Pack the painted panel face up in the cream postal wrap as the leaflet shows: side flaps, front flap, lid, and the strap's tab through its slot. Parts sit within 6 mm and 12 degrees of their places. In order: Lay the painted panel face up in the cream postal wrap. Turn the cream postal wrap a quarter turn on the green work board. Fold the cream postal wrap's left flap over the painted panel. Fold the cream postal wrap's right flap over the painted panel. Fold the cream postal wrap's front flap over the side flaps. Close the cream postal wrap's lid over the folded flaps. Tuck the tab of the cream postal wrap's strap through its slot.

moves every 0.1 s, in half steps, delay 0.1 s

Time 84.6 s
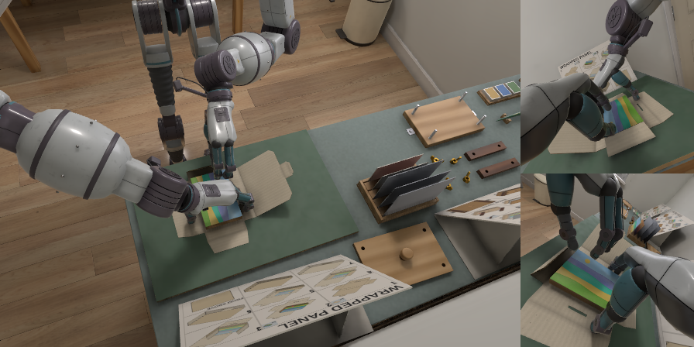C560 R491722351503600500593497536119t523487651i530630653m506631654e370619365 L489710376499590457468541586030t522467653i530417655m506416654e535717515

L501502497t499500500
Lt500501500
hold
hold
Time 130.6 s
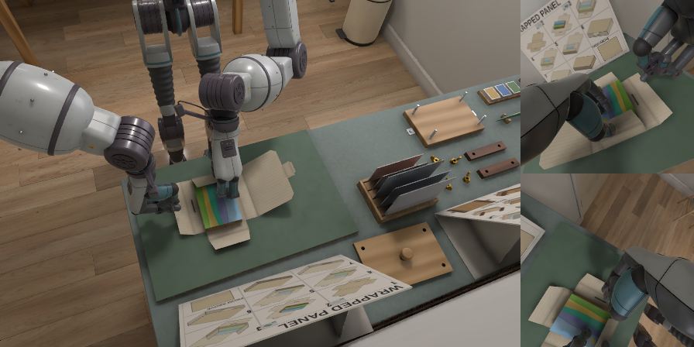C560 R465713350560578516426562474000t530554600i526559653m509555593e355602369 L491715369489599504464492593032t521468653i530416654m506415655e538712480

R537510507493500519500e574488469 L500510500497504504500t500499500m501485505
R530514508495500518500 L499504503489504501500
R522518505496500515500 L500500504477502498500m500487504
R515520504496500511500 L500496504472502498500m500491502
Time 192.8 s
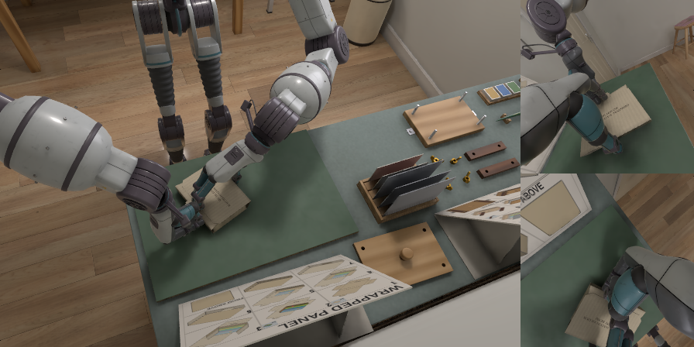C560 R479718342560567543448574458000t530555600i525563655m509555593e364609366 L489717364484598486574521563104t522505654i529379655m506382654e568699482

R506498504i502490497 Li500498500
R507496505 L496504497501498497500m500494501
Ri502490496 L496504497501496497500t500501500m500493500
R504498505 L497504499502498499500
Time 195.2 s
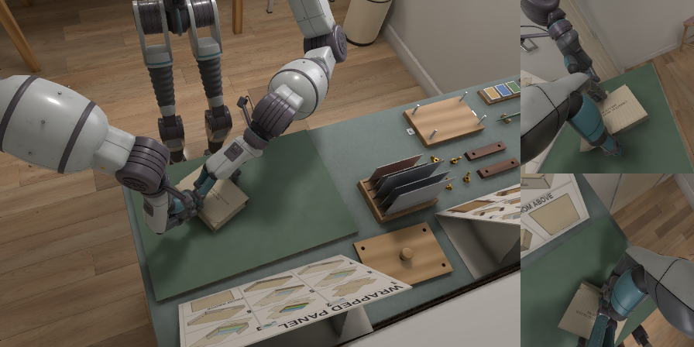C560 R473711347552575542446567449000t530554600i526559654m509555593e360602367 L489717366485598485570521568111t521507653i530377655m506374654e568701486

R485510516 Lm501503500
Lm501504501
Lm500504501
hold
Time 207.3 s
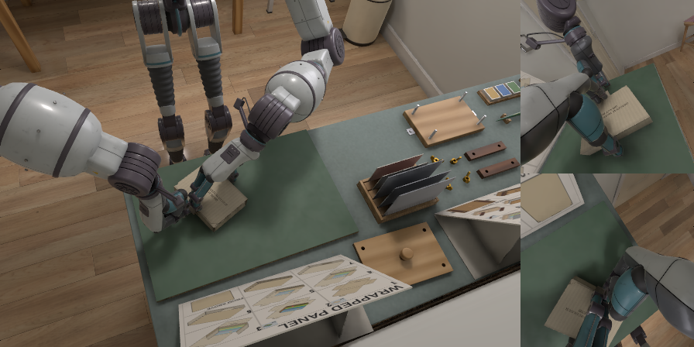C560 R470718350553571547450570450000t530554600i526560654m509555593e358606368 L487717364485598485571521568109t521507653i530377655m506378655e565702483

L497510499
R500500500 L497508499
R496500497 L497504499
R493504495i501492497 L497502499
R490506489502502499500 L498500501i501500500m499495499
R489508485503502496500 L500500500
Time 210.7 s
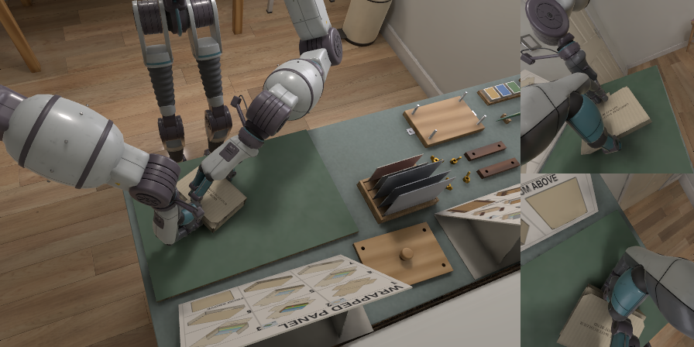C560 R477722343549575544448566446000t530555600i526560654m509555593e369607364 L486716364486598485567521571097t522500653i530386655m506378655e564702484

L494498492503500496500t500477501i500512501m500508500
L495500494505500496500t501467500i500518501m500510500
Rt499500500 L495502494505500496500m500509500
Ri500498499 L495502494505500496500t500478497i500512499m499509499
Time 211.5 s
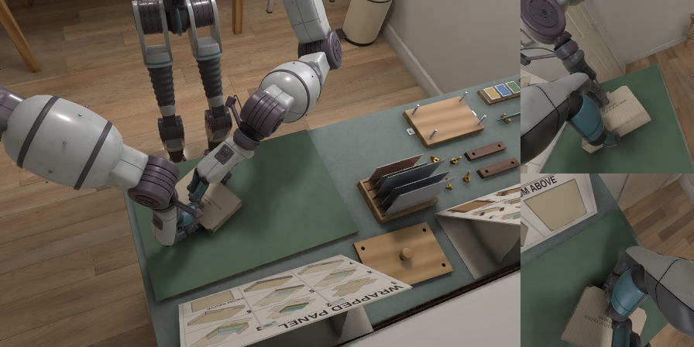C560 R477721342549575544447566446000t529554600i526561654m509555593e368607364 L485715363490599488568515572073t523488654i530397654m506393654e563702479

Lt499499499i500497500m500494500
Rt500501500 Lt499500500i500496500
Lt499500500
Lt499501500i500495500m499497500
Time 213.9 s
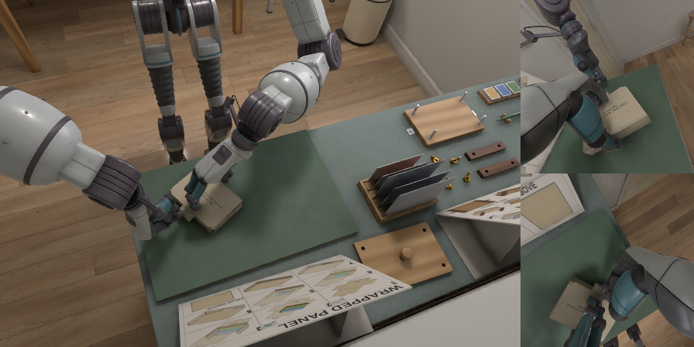C560 R466713345555564553457576452000t529554600i526560654m509555593e352606371 L485716363491599490569514571087t521495653i530389654m506388654e563701478

R499498498 L498506501
Lm501501501
R499498498
Lm501501501
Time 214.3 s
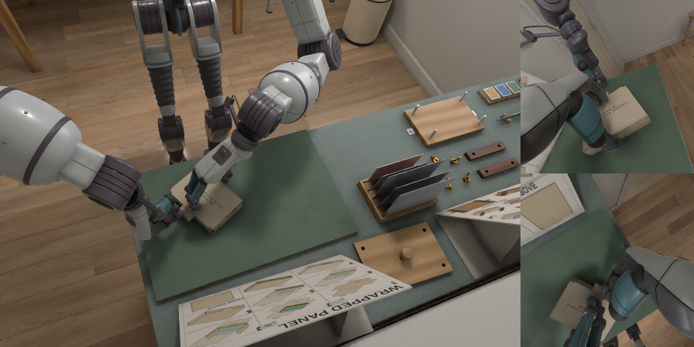C560 R466713345555564553457576452000t529554600i526560654m509555593e352606371 L485716363491599490569514571087t521496653i530389654m506388654e563701478

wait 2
R505506502
R511512504
R510514502 Lm501501501
R504514500
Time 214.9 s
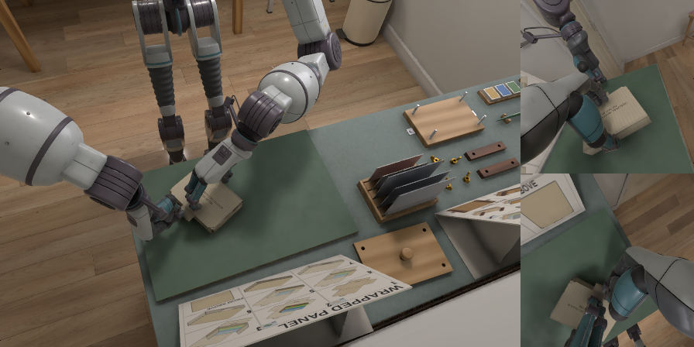C560 R467714345555564553457576452000t529554600i526560654m509555593e354607370 L485716363491599490569514571087t521496653i530389654m506388654e563701478

R501516502
R501518502
R503516501 L498506501
R504514503i499502501 L498504501
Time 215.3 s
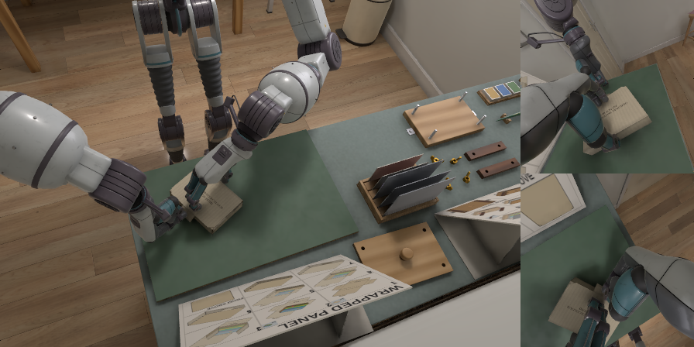C560 R467717345555564553457577452000t529554600i526559653m509555593e354609370 L485716363491599490569514572087t521496653i530389654m506388655e563701478

R504510505 L498502501
R504506505 L498500501m500501500
R504500505i500501500 L497500499
R504498505 L497500499502500499500
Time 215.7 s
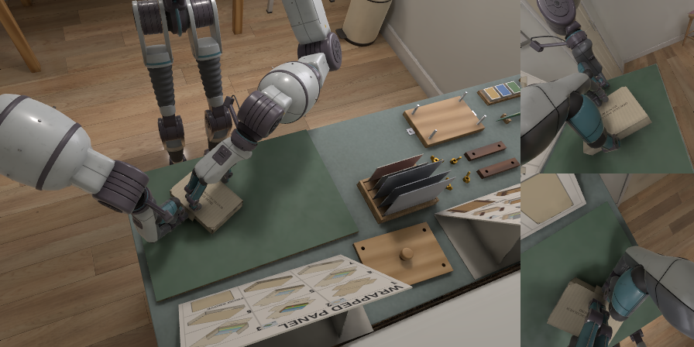C560 R468719346555564553457577452000t529554600i526560654m509555593e355610369 L485715363491599490569513571086t521496653i530389654m506389655e562701477

hold
Ri500501500
Lm500499500
hold
hold
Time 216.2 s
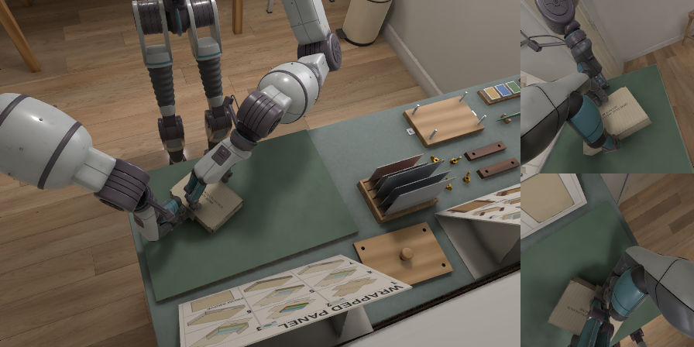C560 R469719346555564553457576452000t529554600i526560654m509555593e355609369 L484715363491599491569513572087t521496653i530389654m506389655e562701477

L500500500m500499500
hold
R504502503 L500498500t500499500m500499500
R504504503 Lm500499500
Ri499502501 Lt500498501
hold
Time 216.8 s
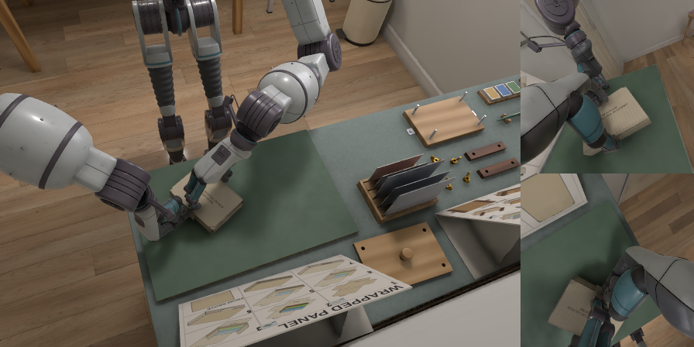C560 R469719347555564553457576452000t529554600i526560654m509555593e355610369 L484715363491599491569513572088t521497653i530389654m506388655e562701477

hold
Ri500501500 Lt500497500
hold
R500500500
R500498500 L500498500t500497500
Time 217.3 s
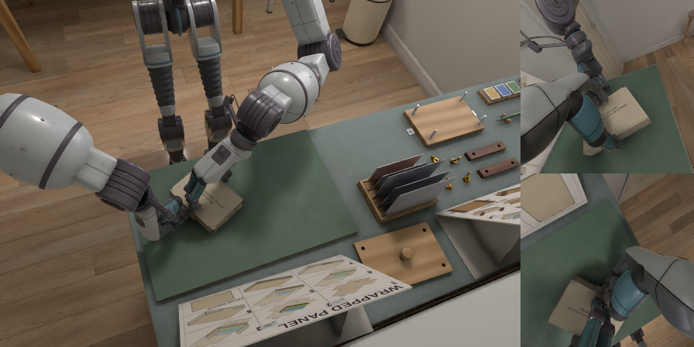C560 R469719347555564553457576452000t529554600i526560654m509555593e355610369 L485715363491599491569513572088t521496653i530389654m506388655e562701477

R500496500i499502500
L499498498
R500498500
hold
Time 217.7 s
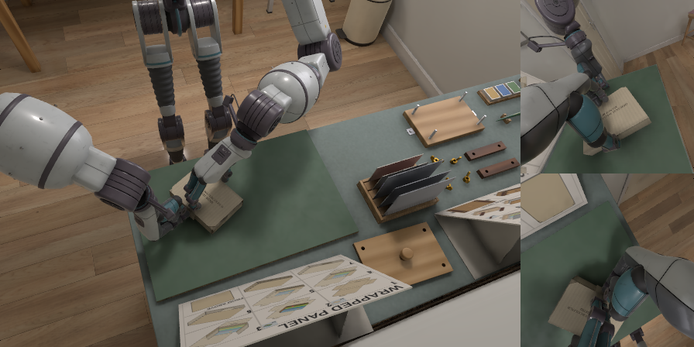C560 R469718347555564553457576452000t529554600i526560654m509555593e355609369 L485715363491599491569513572087t521496653i530389654m506388655e562701477

R501500502
R503500505 L499500498t500497500
Ri499502500
R504502503
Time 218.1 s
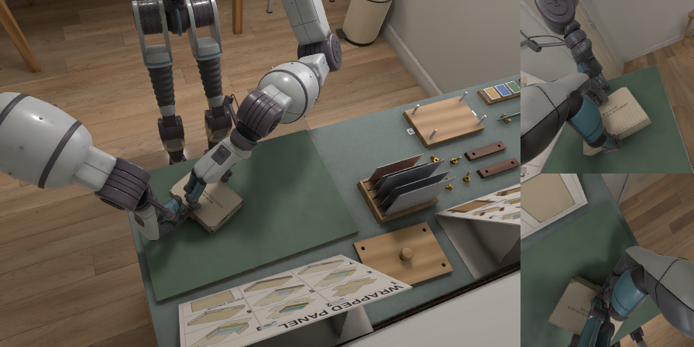C560 R469718347555564553457576452000t529554600i526560654m509555593e355609369 L484715363491599491569513572088t521496653i530389654m506388654e562701476

R504502503i499502500
R504502505 Lt500496500
R504500505
R504500505i499503500
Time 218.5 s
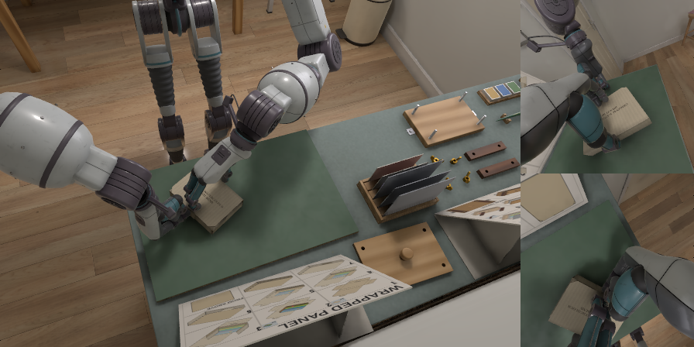C560 R470718347555564553457576452000t529554600i526561654m509555593e355609369 L484715363491599491569513572088t521497653i530389654m506388654e562701476

hold
L497500499t500495500
R502502504i499503500
Lt501494500
Lt501493501
Ri499504500
hold
L499502498t501493501
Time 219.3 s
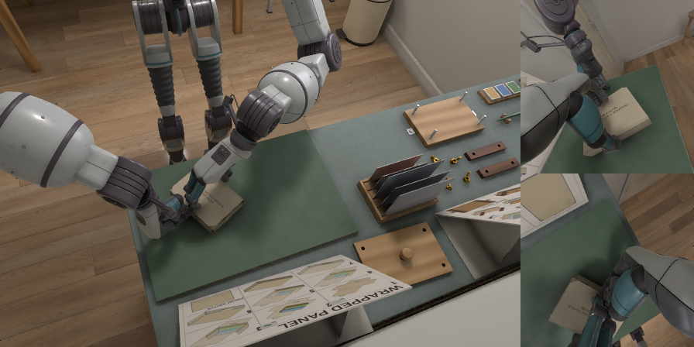C560 R470718348555564553457576452000t529554600i526561654m509555593e355609369 L484715363491599491569512572088t521497653i530389654m506388654e562701476

R502504504 L499504498t501492501
R504506503i499504501 L497506499
R503508501 L497508499
R502506504 L497508499
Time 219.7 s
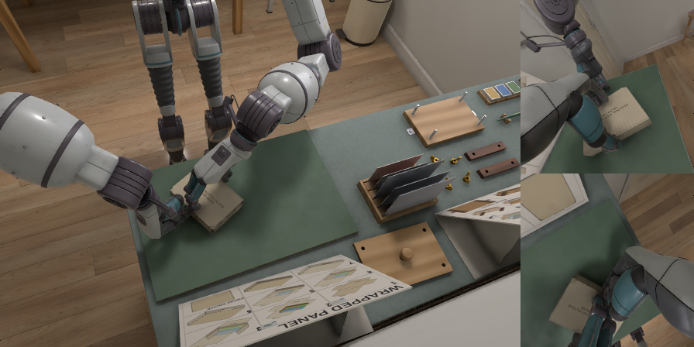C560 R470719348555564553457576452000t529554600i526561654m509555593e356610369 L484715363491599491569513572088t522497653i530389654m506388654e562701477

R502506504 L497508499t500491500
R502508504 L497510499
Lt500490500m500501500
R504506505
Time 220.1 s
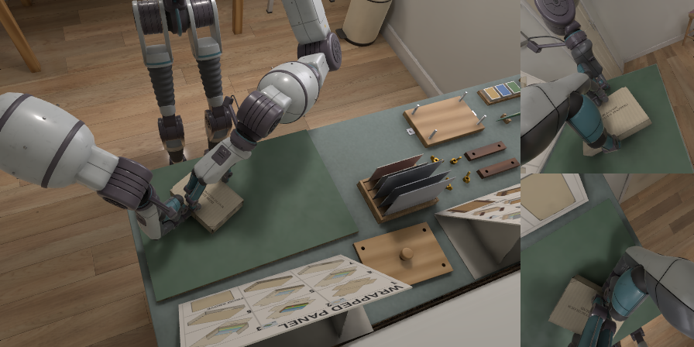C560 R470719348555564553457576452000t529554600i526561654m509555593e356610369 L484715363491599490569513572088t521497653i530389654m506388654e562701477

Re507496497 Lm500501501
hold
Lt501490501
Lt501489501
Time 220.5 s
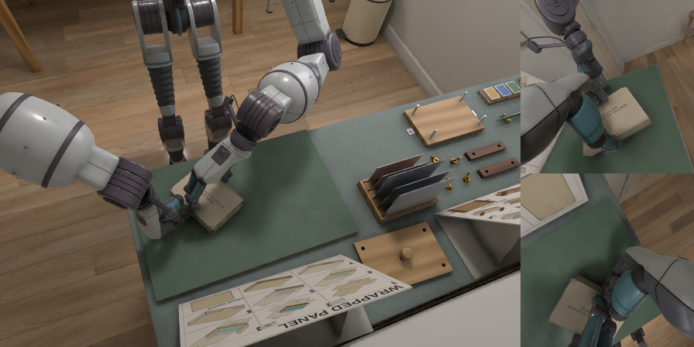C560 R470719348555564553457576452000t529554600i526561654m509555593e356609369 L484715363491599490569513572088t521497653i530389654m506388654e562701477

hold
R501504502i499505501 L499506498t501490501i500498500m500500501
R490500489 L504490505t501494501i500495500m500496501
R477490475i499506501 L513466514t501499502i500492501m500491501
R467464463 L523436525t500507502i500491501m500489500
R462438458i500501500 L531418536t500514499i500493500m500492499
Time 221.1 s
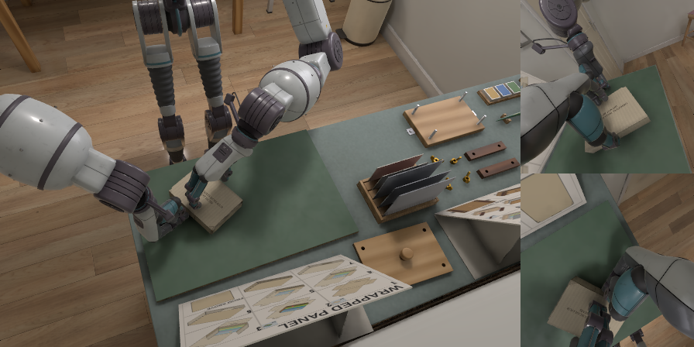C560 R467718344555564553457576452000t529554600i525562654m509555593e353608370 L486711365491599491569513572092t522494655i530381655m506381655e566699477

R461422456i500499500e471460514 L536410543t500511498
R461418456e473460513 L538412542t500507498
R468426462i500499500e477468511 L532426534
R474448473e486480507 L523448525
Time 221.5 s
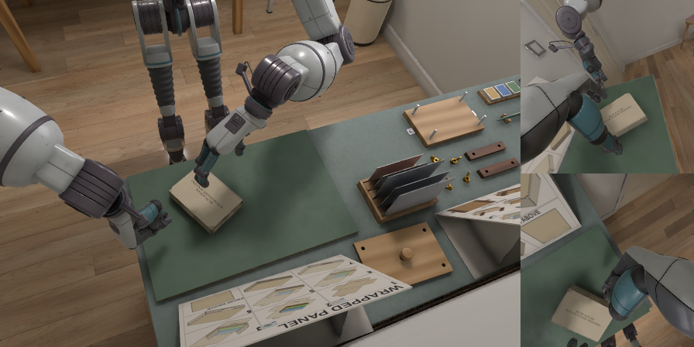C560 R459701335555565553457576452000t529555600i526561654m509555593e347601373 L494692373491599490569513572110t522507653i530376655m506376654e574694478

R486472485 L513470514t500501500
R494488492
hold
hold
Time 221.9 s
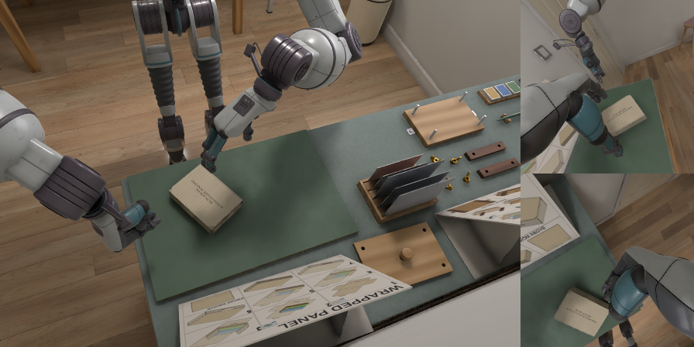C560 R456696332555564553457576452000t529555600i526560654m509555593e345599374 L496686376491599491569513572112t522508653i530376655m506376654e576693477

hold
hold
hold
hold
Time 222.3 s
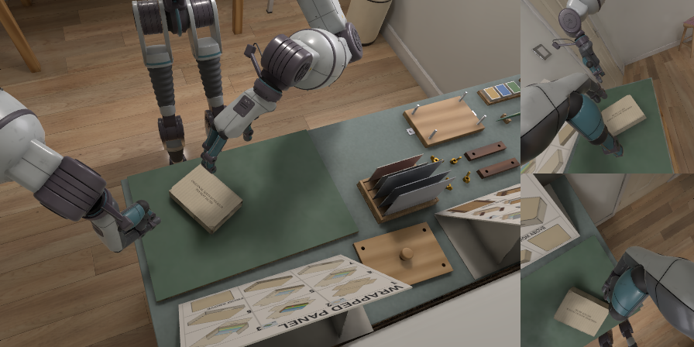C560 R456696332555564553457576452000t529555600i526560654m509555593e345599374 L496686376491599491569513572112t522508653i530376655m506376654e576693477

hold
hold
hold
hold
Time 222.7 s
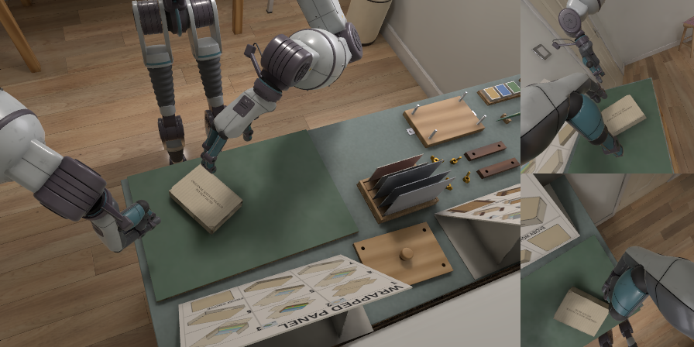C560 R456696332555564553457576452000t529555600i526560654m509555593e345599374 L496686376491599491569513572112t522508653i530376655m506376654e576693477

done
